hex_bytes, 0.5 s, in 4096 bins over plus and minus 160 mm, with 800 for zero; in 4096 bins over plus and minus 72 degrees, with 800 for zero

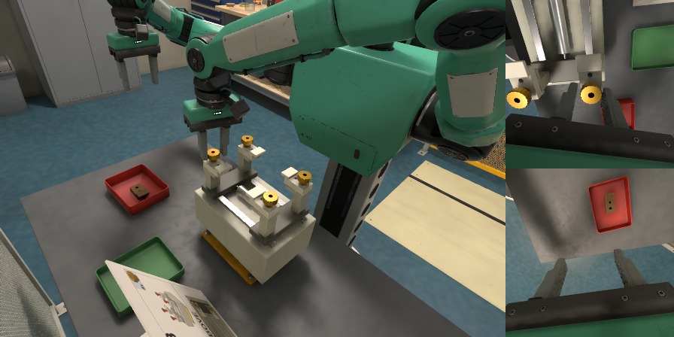R -276 302 740, 0 100 0, -73 0 -68, 68. L -60 365 527, 0 100 0, -89 1 -46, 35. Base. Camera 631, 4 61 79, 100 -7 0

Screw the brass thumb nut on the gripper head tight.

8008008008008008006108008018017FD7FF82DFF0800800800
